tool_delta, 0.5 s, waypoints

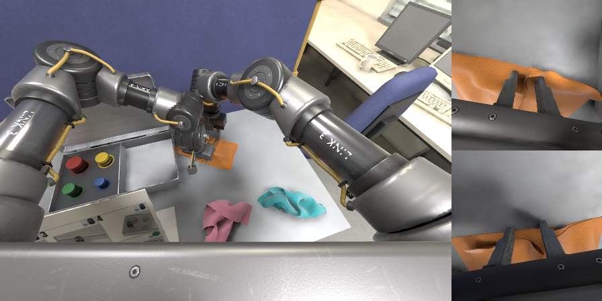R -55 586 472, 0 100 -3, 97 -1 -26, 40. L -92 583 359, 4 97 24, -95 -4 31, 28. Base. Head 0 56. Camera 600, 0 83 56, 100 0 0

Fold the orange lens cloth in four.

R501501504500500500489 L500500501500500500498 B500500500
